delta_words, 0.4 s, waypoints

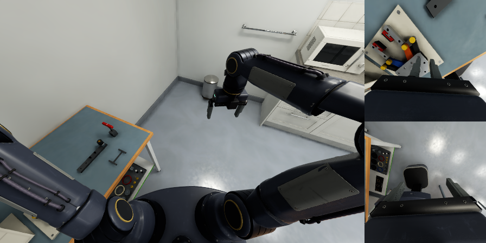R 173 404 362, 0 100 0, 100 0 8, 110. L -567 691 127, 0 100 -1, 94 0 34, 23. Base. Camera 774, 0 78 63, 100 0 0

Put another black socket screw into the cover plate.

R right 0 tipaway 0 L away 94 ccw 51 B500500500
